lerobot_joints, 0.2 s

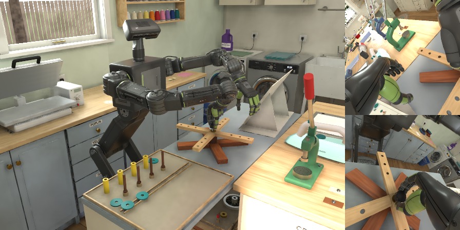R joints 85 13 -72 52 114 -106 -93, 507 -51 112, -1 0 -100, -77 64 1, 26, tips 15 26 124, 24 67 125, 6 67 125, -10 43 56, -22 42 51. L joints 103 31 -96 85 78 -61 39, 601 93 155, 0 0 -100, -94 35 0, 65, tips 15 -7 125, 21 -86 125, 4 -86 126, -12 -87 122, -27 -89 109. Torso joints 401. Base. Camera 1088 -1209 663, -54 76 -36, 82 57 -2
{"right_j1.pos": 85.5, "right_j2.pos": 12.5, "right_j3.pos": -72.1, "right_j4.pos": 52.1, "right_j5.pos": 113.8, "right_j6.pos": -105.8, "right_j7.pos": -93.3, "right_grip.pos": 28, "right_thumb_x.pos": 15.4, "right_thumb_y.pos": 25.5, "right_thumb_z.pos": 124.3, "right_index_x.pos": 23.5, "right_index_y.pos": 67.3, "right_index_z.pos": 125.3, "right_middle_x.pos": 6.2, "right_middle_y.pos": 66.7, "right_middle_z.pos": 125.1, "right_ring_x.pos": -9.8, "right_ring_y.pos": 43.1, "right_ring_z.pos": 55.8, "right_little_x.pos": -21.9, "right_little_y.pos": 41.7, "right_little_z.pos": 50.7, "left_j1.pos": 102.9, "left_j2.pos": 31.3, "left_j3.pos": -96.0, "left_j4.pos": 85.5, "left_j5.pos": 78.4, "left_j6.pos": -61.3, "left_j7.pos": 39.0, "left_grip.pos": 67, "left_thumb_x.pos": 15.2, "left_thumb_y.pos": -6.7, "left_thumb_z.pos": 124.6, "left_index_x.pos": 21.2, "left_index_y.pos": -86.4, "left_index_z.pos": 125.5, "left_middle_x.pos": 4.1, "left_middle_y.pos": -86.2, "left_middle_z.pos": 125.5, "left_ring_x.pos": -12.4, "left_ring_y.pos": -86.6, "left_ring_z.pos": 121.6, "left_little_x.pos": -27.4, "left_little_y.pos": -89.1, "left_little_z.pos": 109.2, "t1.pos": 400.9, "forward.pos": 0.0, "left.pos": 0.0, "turn_left.pos": 0.0}

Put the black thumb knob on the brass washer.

{"right_j1.pos": 85.2, "right_j2.pos": 12.6, "right_j3.pos": -72.0, "right_j4.pos": 52.5, "right_j5.pos": 113.7, "right_j6.pos": -105.6, "right_j7.pos": -93.2, "right_grip.pos": 12, "right_thumb_x.pos": 16.3, "right_thumb_y.pos": 40.0, "right_thumb_z.pos": 120.4, "right_index_x.pos": 22.1, "right_index_y.pos": 57.8, "right_index_z.pos": 122.6, "right_middle_x.pos": 6.0, "right_middle_y.pos": 59.4, "right_middle_z.pos": 122.4, "right_ring_x.pos": -10.0, "right_ring_y.pos": 42.5, "right_ring_z.pos": 55.5, "right_little_x.pos": -21.5, "right_little_y.pos": 41.7, "right_little_z.pos": 50.6, "left_j1.pos": 102.8, "left_j2.pos": 31.3, "left_j3.pos": -96.0, "left_j4.pos": 85.5, "left_j5.pos": 78.4, "left_j6.pos": -61.3, "left_j7.pos": 39.0, "left_grip.pos": 68, "left_thumb_x.pos": 15.3, "left_thumb_y.pos": -6.2, "left_thumb_z.pos": 124.7, "left_index_x.pos": 21.2, "left_index_y.pos": -86.9, "left_index_z.pos": 125.6, "left_middle_x.pos": 4.2, "left_middle_y.pos": -86.8, "left_middle_z.pos": 124.9, "left_ring_x.pos": -12.4, "left_ring_y.pos": -86.8, "left_ring_z.pos": 121.6, "left_little_x.pos": -28.0, "left_little_y.pos": -89.6, "left_little_z.pos": 108.9, "t1.pos": 401.0, "forward.pos": 0.0, "left.pos": 0.0, "turn_left.pos": 0.0}
